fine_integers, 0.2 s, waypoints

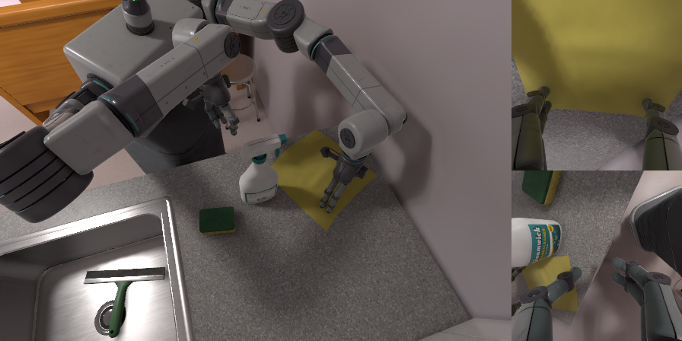R 380 -74 1041, 24 -9 -97, -91 33 -26, 43, tips 0 -30 146, 12 29 147, -12 29 147. L 740 -51 937, 15 -6 -99, 28 96 -2, 126, tips 0 75 146, 12 -74 147, -12 -75 146. Camera 664 -423 1602, -23 41 -88, 88 47 -1
38014,-7447,104105,-17127,24319,-3200,4279,0,-3042,14571,1151,2949,14717,-1152,2945,14716,74042,-5094,93654,4259,29570,-648,12610,0,7489,14564,1151,-7407,14657,-1151,-7474,14635

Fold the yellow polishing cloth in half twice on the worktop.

38041,-7454,104088,-17128,24323,-3202,4236,0,-3068,14565,1152,2998,14715,-1152,2994,14715,73912,-4874,93742,4786,29544,-637,12040,0,6691,14561,1152,-6557,14657,-1152,-6576,14634
